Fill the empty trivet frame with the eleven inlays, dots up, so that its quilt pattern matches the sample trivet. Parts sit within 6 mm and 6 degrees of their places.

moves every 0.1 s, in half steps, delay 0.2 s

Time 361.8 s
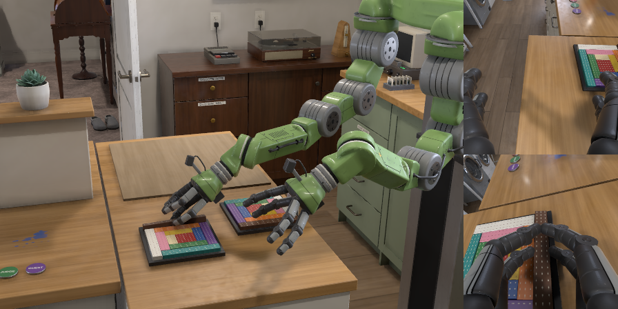C520 R463666601423555468477523595000t518492645i518508644m482518646r482483646e567626675 L516643541421558480475500597126t518583641i518417641m482417641r482583641e617636604

Rm500505500r500495500
Rm500501500r500499500
hold
Rr500501500
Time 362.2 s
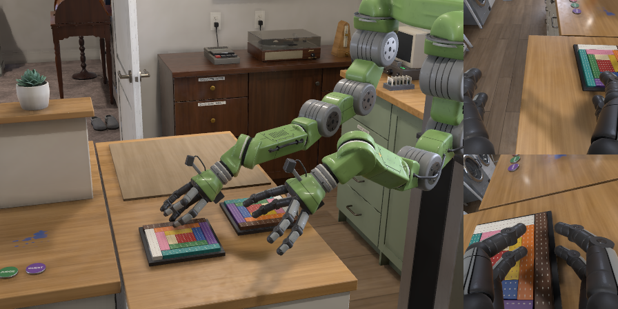C520 R463666601423555468477523595037t518473646i518527647m482528647r482472647e567626675 L516643541421558480475500597126t518583641i518417641m482417641r482583641e617636604

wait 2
R502480504
R501460511t500497500i500503500m500503500r500497500
R503442539503498501500t500495500i500505500m500504500r500496500
R505440574505496502500t500497500i500503500m500503500r500497500
R506444605505494502500t500494500i500507500m500507500r500493500
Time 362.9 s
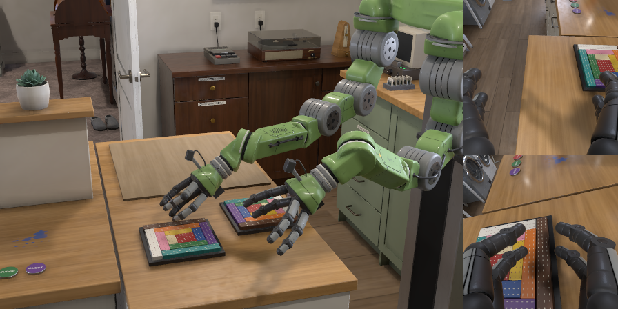C520 R463661602423555468476522595040t518472646i518528647m482528647r482472647e567625676 L516643541421558480475500597126t518583641i518417641m482417641r482583641e617636604

R505454626505494502500t500498500i500503500m500503500r500497500
R505462638508494503500t500493500i500507500m500507500r500493500
R505466638508494503500t500489500i500511500m500511500r500489500
R505466635508494503500t500484500i500516500m500516500r500484500
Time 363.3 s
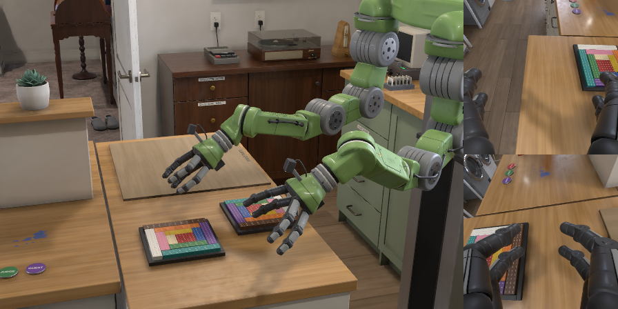C520 R464651624424555467472518594051t518467646i518534647m482533647r482467647e572629688 L516643542421558480475500597126t518583641i518417641m482417641r482583641e617636604

R506468637508494503500t500483500i500518500m500518500r500482500
R505468638508494503500t500486500i500515500m500515500r500485500
R505468638508494503500
R505468638510494502500t500496500
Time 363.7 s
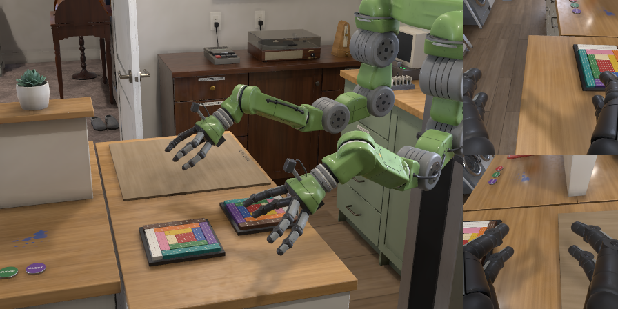C520 R465644651424556466467512594087t518448647i518551647m482551647r482449647e579632703 L516643541421558480475500597126t518583641i518417641m482417641r482583641e617636604

R505468639510494502500i500502499
R505468639508494503500
R506468637508494503500
R505470626508494503500e496494536
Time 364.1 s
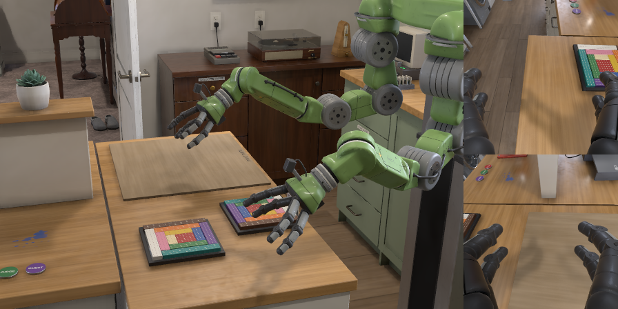C520 R466638679425556466463506593099t518442647i518558647m482557647r482443647e583632713 L516643542421558480475500597126t518583641i518417641m482417641r482583641e617636604

R506474610507496501500e492492531
R504480581506498499500e490492523
R503486553504498500500e492492515
R503494528e495496507
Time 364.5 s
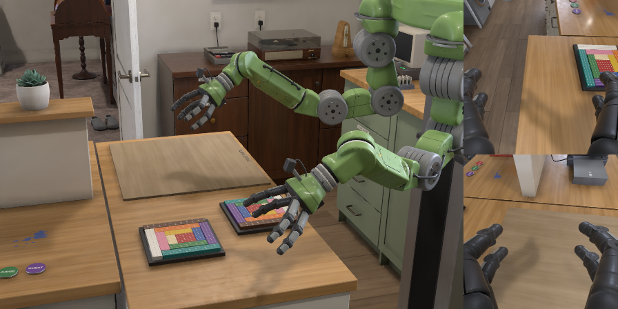C520 R467632703425557466459501591100t518442647i518558646m482557647r482443647e583631721 L516643542421558480475500597126t518583641i518417641m482417641r482583641e617636604

Re496498502
R501498502
hold
hold
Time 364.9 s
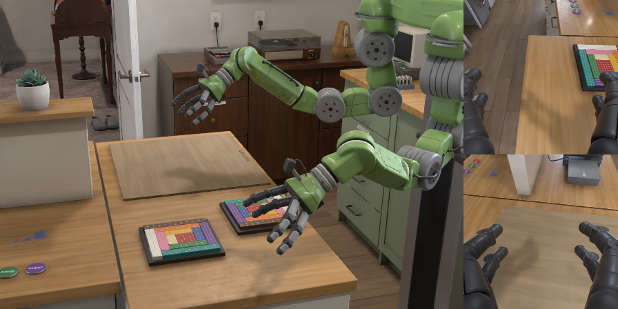C520 R467631708425557466458500591100t518442647i518558646m482557647r482443647e582630723 L516643542421558480475500597126t518583641i518417641m482417641r482583641e617636604

hold
hold
hold
hold
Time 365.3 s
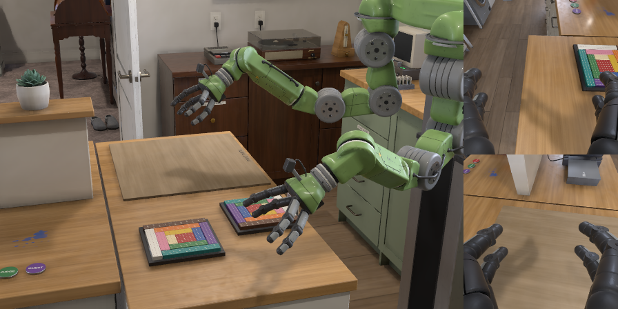C520 R467631708425557466458500591100t518442647i518558646m482557647r482443647e582630723 L516643542421558480475500597126t518583641i518417641m482417641r482583641e617636604

hold
hold
hold
hold
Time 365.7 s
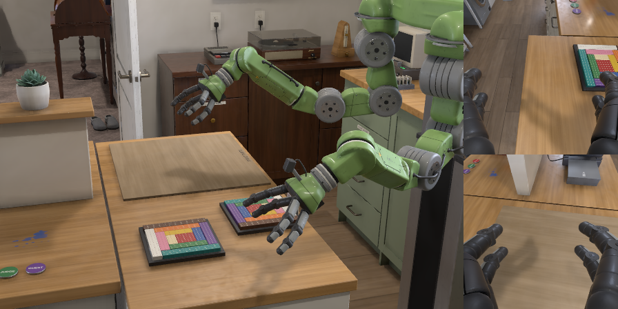C520 R467631708425557466459500591100t518442647i518558646m482557647r482443647e582630723 L516643542421558480475500597126t518583641i518417641m482417641r482583641e617636604

done
